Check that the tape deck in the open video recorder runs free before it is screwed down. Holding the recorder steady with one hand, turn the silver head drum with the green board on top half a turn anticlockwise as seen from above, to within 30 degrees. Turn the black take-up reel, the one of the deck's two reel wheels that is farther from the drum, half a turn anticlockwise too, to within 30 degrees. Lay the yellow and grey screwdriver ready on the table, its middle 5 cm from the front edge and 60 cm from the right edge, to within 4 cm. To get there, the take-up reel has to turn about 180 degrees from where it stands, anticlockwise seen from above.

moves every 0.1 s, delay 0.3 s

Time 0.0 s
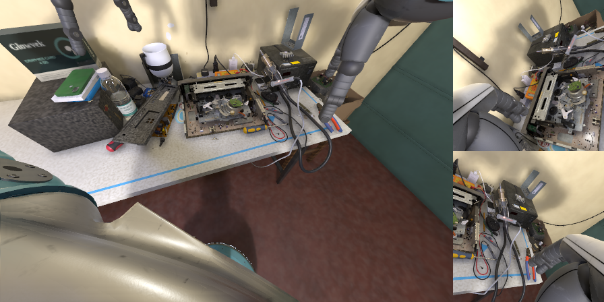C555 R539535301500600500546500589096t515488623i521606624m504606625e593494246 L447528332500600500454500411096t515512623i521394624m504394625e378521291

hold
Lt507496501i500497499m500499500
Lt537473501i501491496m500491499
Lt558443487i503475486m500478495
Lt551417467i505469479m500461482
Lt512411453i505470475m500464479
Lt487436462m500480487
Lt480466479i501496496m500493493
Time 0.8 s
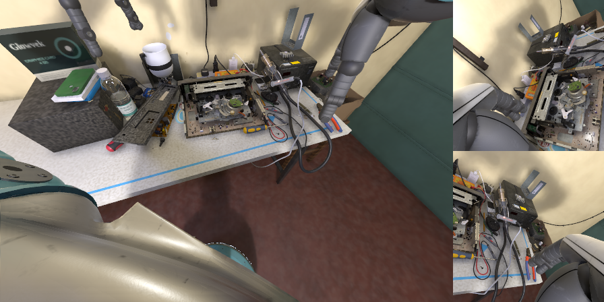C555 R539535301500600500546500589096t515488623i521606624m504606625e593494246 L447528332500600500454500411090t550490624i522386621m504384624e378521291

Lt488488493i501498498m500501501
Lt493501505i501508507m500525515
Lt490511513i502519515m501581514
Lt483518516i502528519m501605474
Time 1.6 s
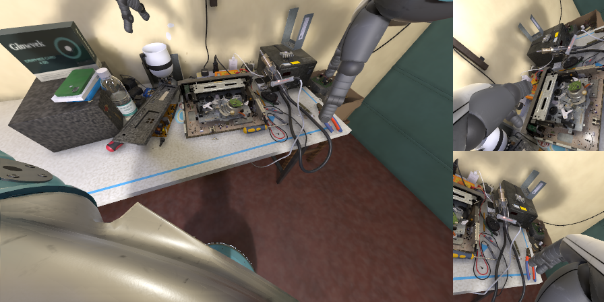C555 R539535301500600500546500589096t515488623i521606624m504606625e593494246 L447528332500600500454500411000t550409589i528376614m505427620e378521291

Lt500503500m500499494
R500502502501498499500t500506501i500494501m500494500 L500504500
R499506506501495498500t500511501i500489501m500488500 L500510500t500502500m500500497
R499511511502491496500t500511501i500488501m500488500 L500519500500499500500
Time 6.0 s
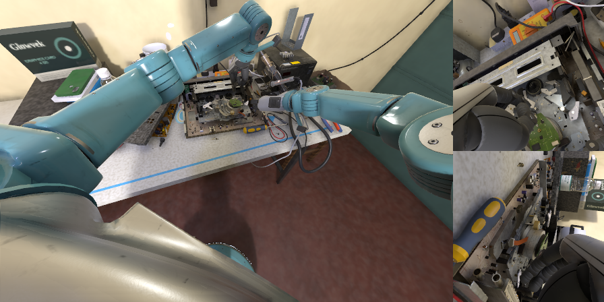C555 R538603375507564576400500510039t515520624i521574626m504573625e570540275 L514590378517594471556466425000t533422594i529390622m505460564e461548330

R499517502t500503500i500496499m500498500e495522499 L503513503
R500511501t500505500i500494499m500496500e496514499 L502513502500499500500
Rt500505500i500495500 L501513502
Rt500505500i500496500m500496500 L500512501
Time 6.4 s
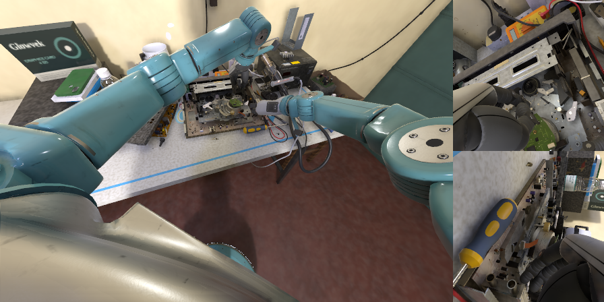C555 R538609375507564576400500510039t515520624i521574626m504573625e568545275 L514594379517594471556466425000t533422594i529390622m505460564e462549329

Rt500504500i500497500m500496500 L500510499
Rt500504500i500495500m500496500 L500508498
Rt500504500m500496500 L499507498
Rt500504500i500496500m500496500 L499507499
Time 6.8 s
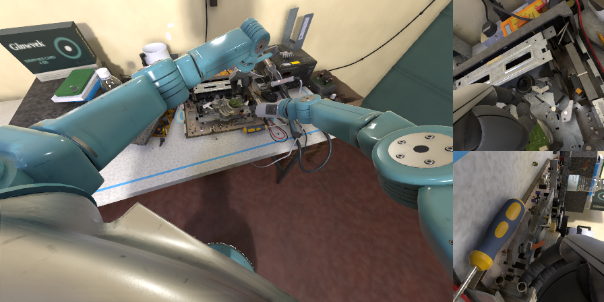C555 R537611376508564576400500510029t515525624i521568625m504569625e567549274 L515599379518594471557466425000t533422594i529390622m505460564e464552328

Rt500504500i500495500m500496500 L499506499
Rt500504500m500501500
Rt500504500i500496500m500501500
Rt500504500i500499500 L500500500
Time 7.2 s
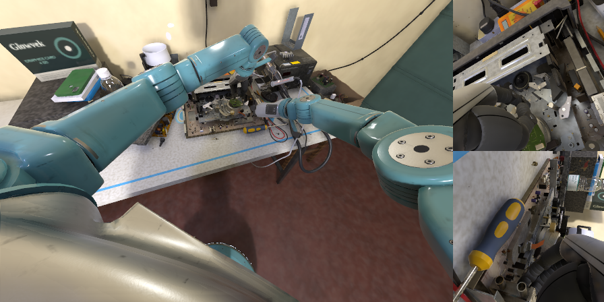C555 R537611376508564576400500510019t515530624i521563625m504564625e567549274 L515602378518594471557466425000t533422594i529390622m505460564e463554328

Rt500504500i500501500
Rt500502499i500497499m500499500
Rt501506498i500493498m500497499 L500500497
Rt501511496i499489497m500496499 L499499493
L496499492
Rt501512496m500496499 L492498495i500499499
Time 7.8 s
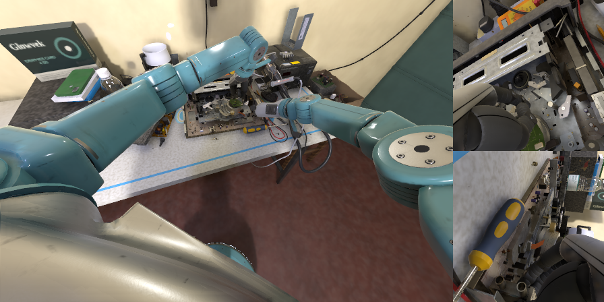C555 R538611376508564576401500510014t515534625i521561626m504565625e567549274 L514603378518594471557466425000t533422594i529390622m505460564e463554328

L488498496
L488498495i499501500
L489498493i499502501
L490498492i499503501
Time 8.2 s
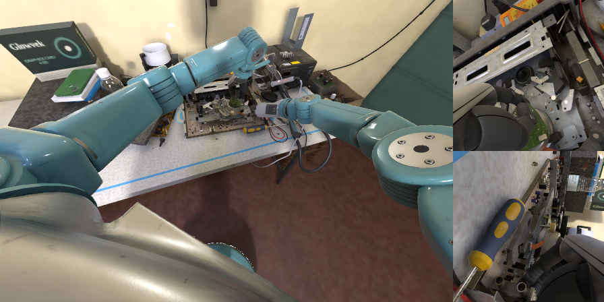C555 R537611376507564576400500510011t515535624i521559626m504564625e567549274 L513602376518594471557466425000t533422594i530389621m505460564e459556329

L491498491
L493497489
L496498488i500503501e488499501
L497498487e489497501
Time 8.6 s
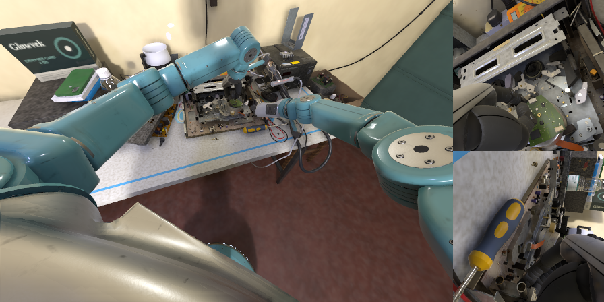C555 R537611376507564576400500510011t515535624i521559626m504564625e567549274 L508601373518594471557466425000t533422594i529388621m505460564e452557329

L499498487e492497501
L502498487e495498501
L504499488i501502501e497497501
L506499488e499496501
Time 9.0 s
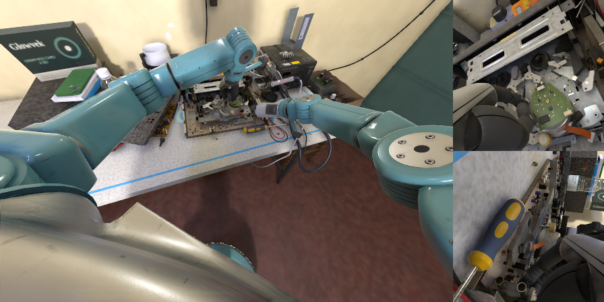C555 R537611376507564576400500510011t515535624i521559626m504564625e567549274 L505600369518594471557466425000t533422594i528390621m505460564e447557330

L508499489i502501501e502497500
L509500490i502500500e504496500
L507499492i502499500e502495501
L501497493e497494502
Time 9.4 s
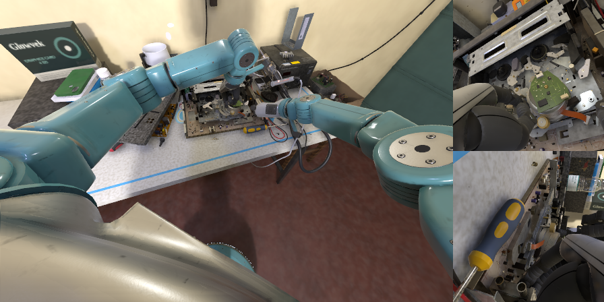C555 R537611375507564576400500510011t515535624i521559626m504564625e567549274 L507600363518594471557466425000t533422594i528392622m505460564e446556330

L498493494i501498499e494492502
L498488496i499499499e495486502
L498485500e497482503
L496483505e496480503
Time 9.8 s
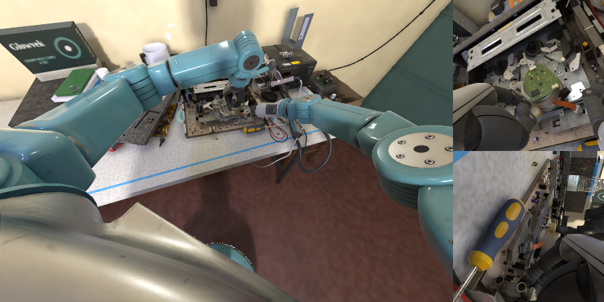C555 R537611375507564576400500510011t515535624i521559626m504564625e567549274 L509599359518594471557466425000t533422594i530391622m505460564e446554331

L495486507e496484502
hold
hold
hold
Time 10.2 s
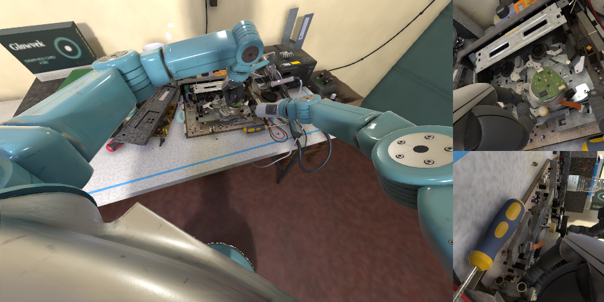C555 R537611376507564576400500510011t515535624i521559626m504564625e567549274 L508593359518594471557466425000t533422594i529391621m505460564e444547332

L500500502502497499500
L498501505504494498500e496496500
L497502508506489497500e493494500
L496501510507486496500e495495501
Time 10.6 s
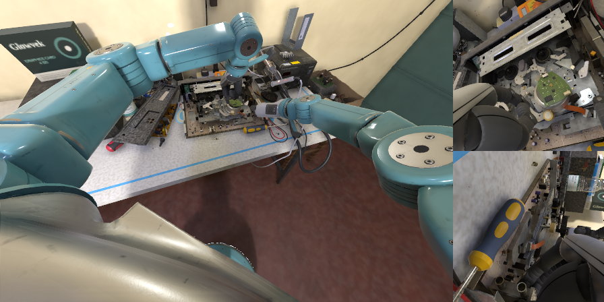C555 R537611376507564576400500510011t515535624i521559626m504564625e567549274 L507592360518594471557466425000t533422594i529391621m505460564e444545332

L496502512508484496500
L495502512509484496500
L496503511509484496500
L496503511509484496500
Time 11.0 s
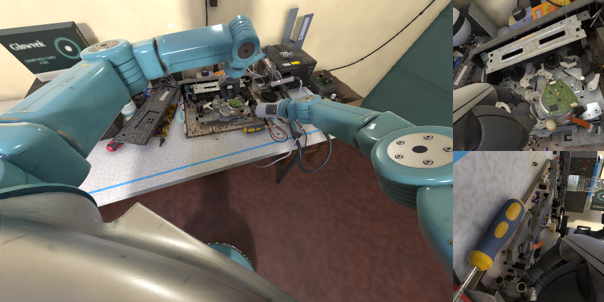C555 R537611376507564576400500510011t515535624i521559626m504564625e567549275 L506592364525595481566469432000t533422594i529391621m505460564e442544332

L496503512509483496500
L496502512509483496500
L495503513509484496500
L494505514509484496500
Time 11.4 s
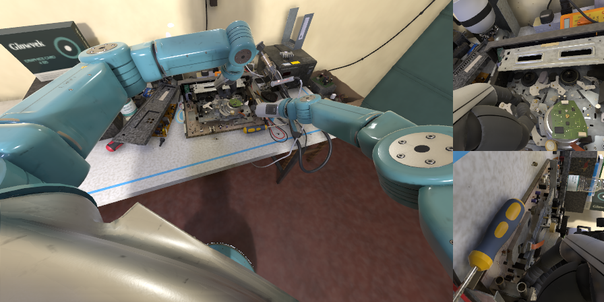C555 R537611375507564576400500510011t515535624i521559626m504564625e567549274 L505593369533594500579473445000t533422594i529391621m505460564e440546332

L490508517509484496500
L486510519508485496500
L480514521505490497500
L477517522
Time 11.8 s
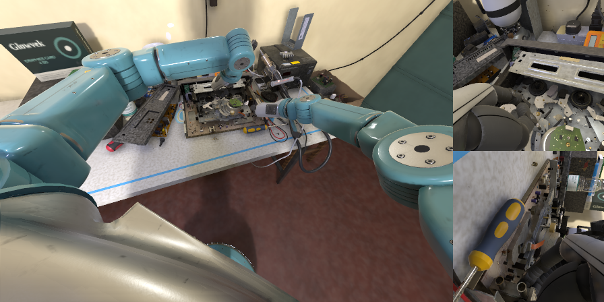C555 R537611376507564576400500510011t515535624i521559626m504564625e567549274 L503594376536591521589473462000t533422594i529391621m505460564e440548332

L478519519501499500500
L482518516
L489516513
L494512510
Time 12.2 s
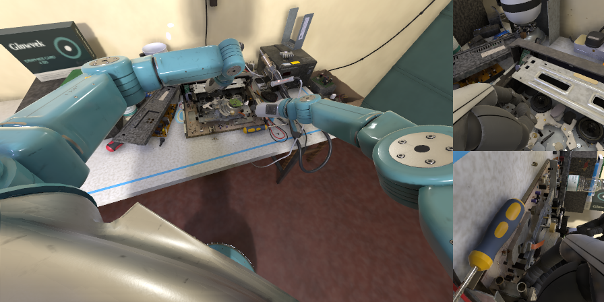C555 R537611376507564576400500510011t515535624i521559626m504564625e567549274 L496599384536587533592472474000t533422594i529391621m505460564e437551331

L498507505
hold
hold
Ri500490496
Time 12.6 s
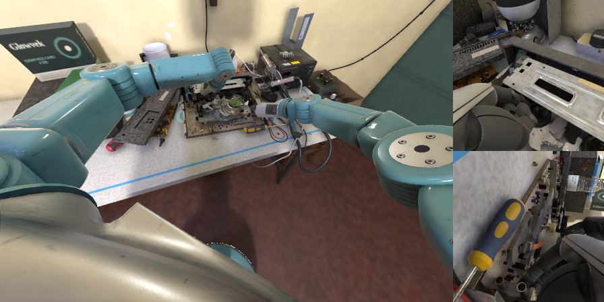C555 R537611375507564576400500510011t515535624i521559626m504564625e567549274 L490607391536587534592472474000t533422594i529391621m505460564e435554330

Rt502511496
L500502500
L500505501
L500506499
L502503495
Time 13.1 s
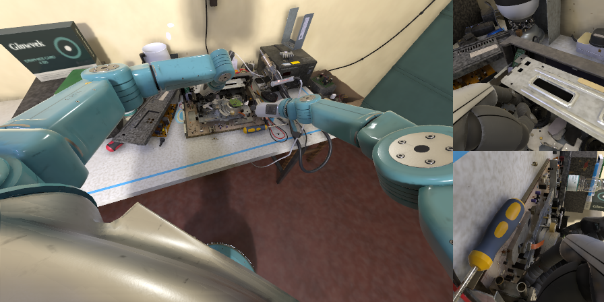C555 R537611376507564576400500510011t515535624i521559625m504564625e567549274 L490607391536587534592472474000t533422594i529391621m505460564e435554330

L505502493
L507502494
L508501495
L509501496
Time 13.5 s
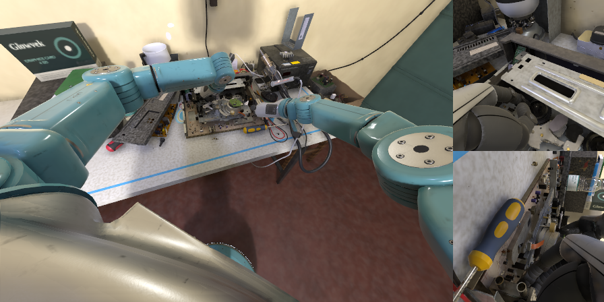C555 R537611376507564576400500510011t515535624i522559625m504563625e567549274 L490609390535587534593473474000t533422594i529389621m505460564e435555330

L510502498i499503502
L511502500
L510502503i500505502
L510502505
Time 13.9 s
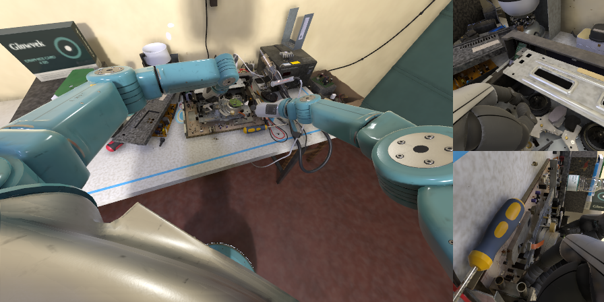C555 R537611376507564576400500510011t515535624i522559625m504563625e567549275 L493609388535587534593473474000t533422594i529387620m505460564e437556330

L508503507i501506503
L506503507i499505502e507497501
L503503509
L502503509
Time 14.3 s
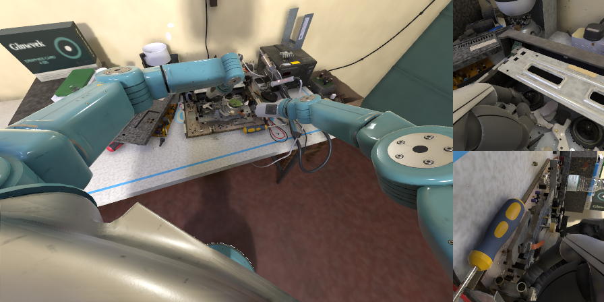C555 R537611376507564576400500510011t515535624i522559625m504563625e567549275 L497609389534587534593474474000t533422594i529390621m505460564e441556330

L501502506
L501499503i498501500
L501496500i497501500
L501492497i498500500
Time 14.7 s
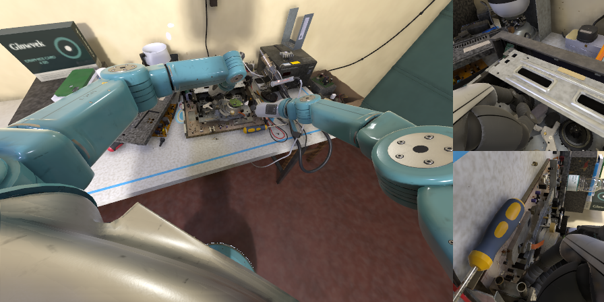C555 R537611376507564576400500510011t515535624i522559625m504563625e567549275 L498609393535587534593474474000t533422594i530392622m505460564e444555331

Rt501505499i499495499m500498499 L500487493i500498499
Rt500501500i500500501m500500501 L501482489i501497499
Rt500499500i500501500m500501500 L505478486
Rt500499500i500502500m500502500 L511475485
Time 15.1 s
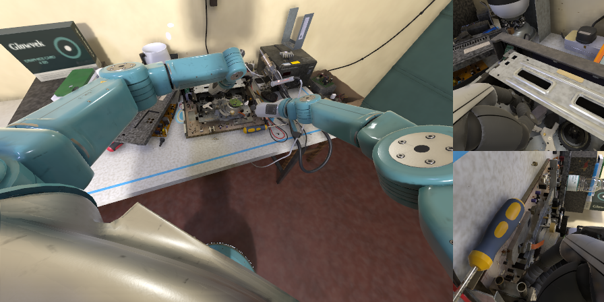C555 R537611376507564576400500510011t515535624i522559625m504563625e567549274 L498607392535587534593473474000t533422594i527393622m505460564e444554331

Rt500498499i500502499m500502499 L515471483
Rt500497500i500502500m500503500 L516465479e507483502
Rt500491500i500510499m500509500 L511470481
Rt500487500i500515499m500511500 L505484490
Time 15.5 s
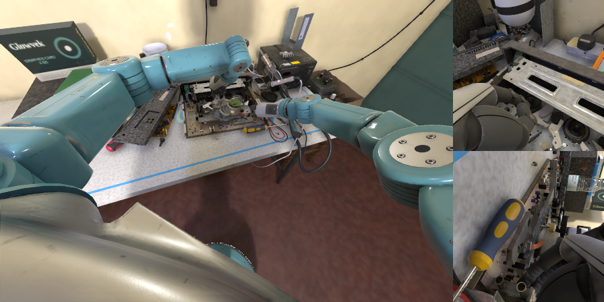C555 R537611376507564576400500510015t515533624i521561626m504565625e567549274 L501596386536587534592472474000t533422594i528390621m505460564e443551331

Rt500489501i500511500m500507500
Rm500502500
hold
R500499499 L499500500
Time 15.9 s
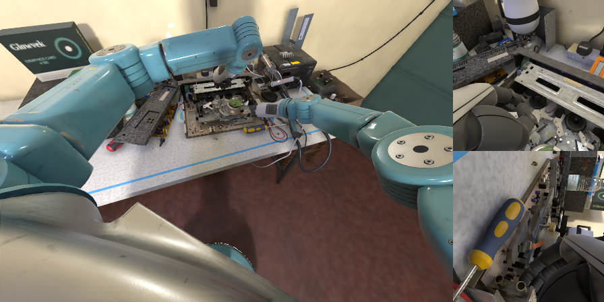C555 R538611376508564576401500510035t515523624i521573625m504575625e567549275 L505587380536587534592473474000t533422594i528390621m505460564e445546332

R500492496 L493497500499502501500
R499484492 L485493500498503502500
R498476488498503502500 L477489500498505502500
R497475486496506504500t501499500i500501500m500501500 L472487501497506503500
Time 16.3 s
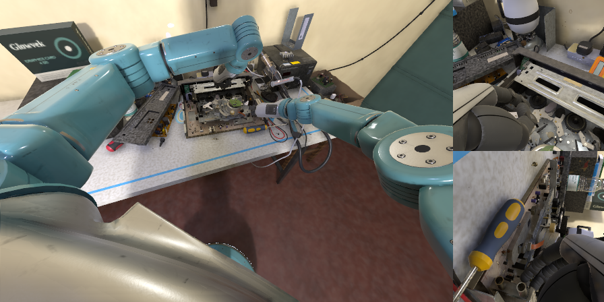C555 R537611375508564576400500510041t515519625i521575625m504575625e567549274 L504587380536587534592473473000t533422594i528390621m505460564e445546332

R496480487495509506500t501497500i500502500m500502500 L470486501496507503500
R495488490493511508500 L470486501496507504500
R495493493492513509500 L469486501496506504500
R495495494492514510500m500501500 L470486501496506503500
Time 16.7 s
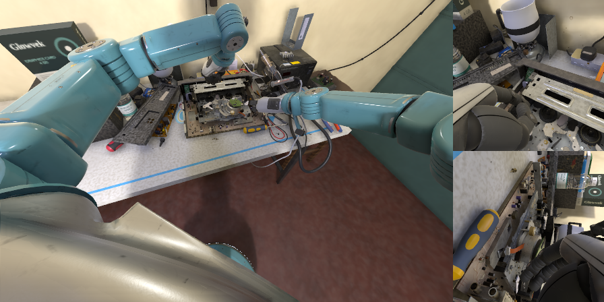C555 R537601370510567574401497516042t515519625i522576625m504575625e575537273 L495582380535590528591475468000t533422594i528390621m505460564e437544332

R495497494492513510500 L470486500497507503500e475489494
R496497495492513509500 L471486500497507504500
R496498496493513509500 L475488501497505503500
R496499496493513509500 L481491501497504502500
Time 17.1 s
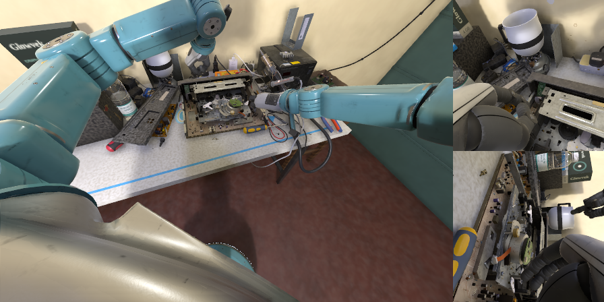C555 R535599367513576563408486535046t515516625i522577625m504577625e577530272 L482576380533593519589477460000t533422594i528390621m505460564e426541330

R496499496492513509500 L490495500
R496498496492513509500e496493500
R496500496492514509500 L499500500
R497500496492514509500
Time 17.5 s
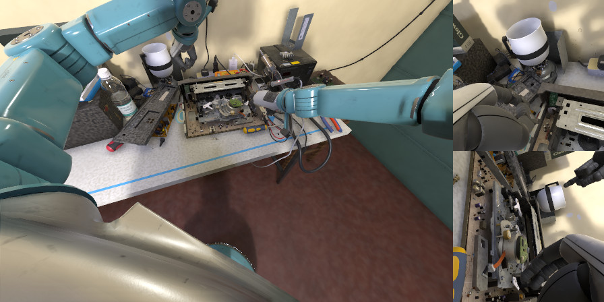C555 R533598364513584552419479554046t515516625i522577625m504577625e575527272 L472572380530594513586479454000t533422594i528390621m505460564e418538328

R496499496493513509500e501500500
R496499496493513509500e505506500
R497501496492513509500e506508499
R497500496492513509500e506508499
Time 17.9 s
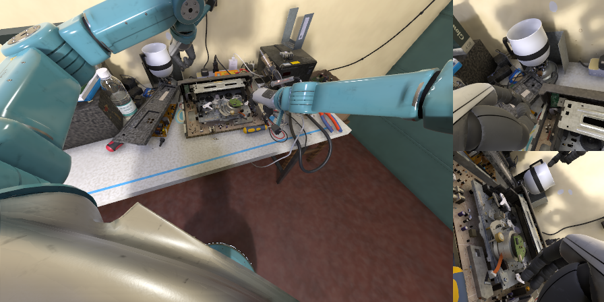C555 R531598362511591539434477572046t515516625i522577625m504577625e574524272 L472572380530594513586479454000t533422594i528390621m505460564e417537328

R496501496493513509500e507511499
R497502497493514510500e507513499
R498504497493513509500e506514499
R498507496493512508500e503513500
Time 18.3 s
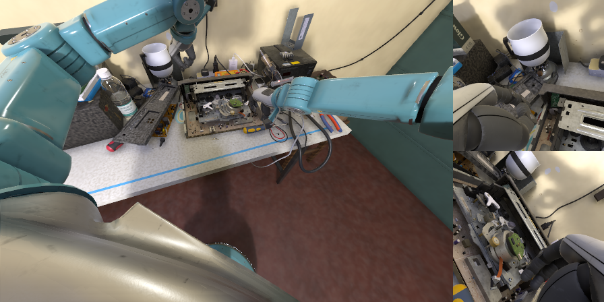C555 R529598360505596527452478585046t515516625i522577625m504577625e576527272 L472572380530594513586479454000t533422594i528390621m505460564e418537328

R498512497495508505500e500513501
R499516499498504503500e500516501
R499512500e501513500
R500505500
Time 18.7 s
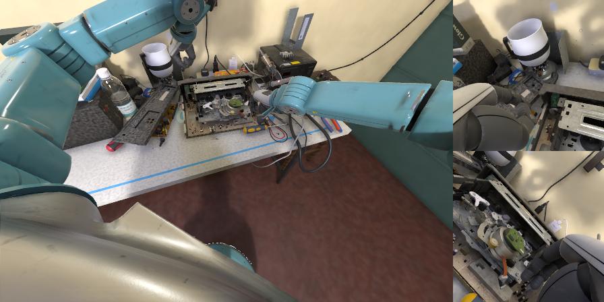C555 R528601358496598517471482594046t515516625i522577625m504577625e578532272 L472572380530594513586479454000t533422594i528390621m505460564e417537328

hold
R500500500
hold
R500504500
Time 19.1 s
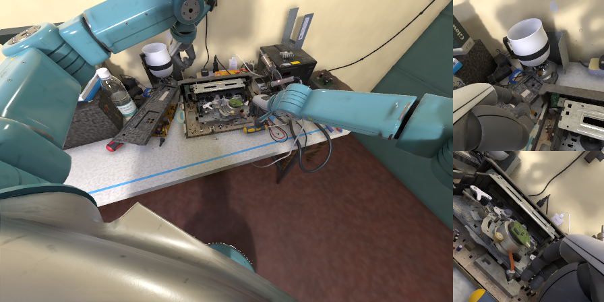C555 R528605358495598517474483595046t515516625i522577625m504577625e578537272 L472572380530594513586479454000t533422594i528390621m505460564e417537328

R500512500
R500519500e499520500
R500524500e499525499
R500524500e498524499
R500522500e498523499
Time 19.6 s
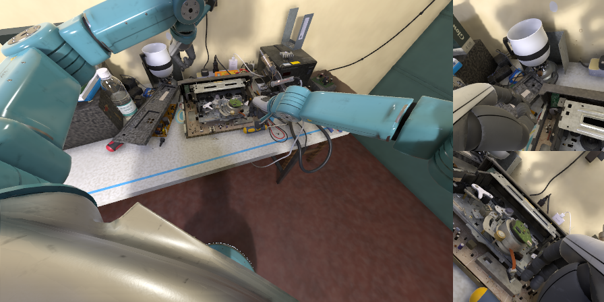C555 R528607358495598517474483595046t515516625i522577625m504577625e578538272 L472572380530594513586479454000t533422594i528390621m505460564e417537328

R500516500e499518498
R500508500
R500502500
hold
